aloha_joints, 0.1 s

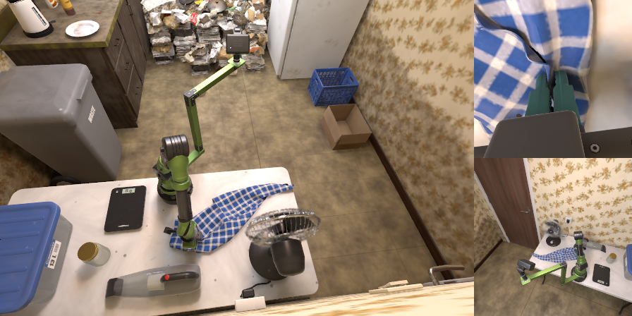R joints -5 22 -35 135 18 34 -101, 257 -135 759, 0 -1 -100, 65 -76 1, 8. Camera 534 -223 1819, -32 44 -84, 78 62 3
[-0.080, 0.386, -0.614, 2.353, 0.308, 0.586, -1.755, 0.08]

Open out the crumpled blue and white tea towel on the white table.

[-0.170, 0.292, -0.686, 2.394, 0.198, 0.630, -1.668, 0.07]
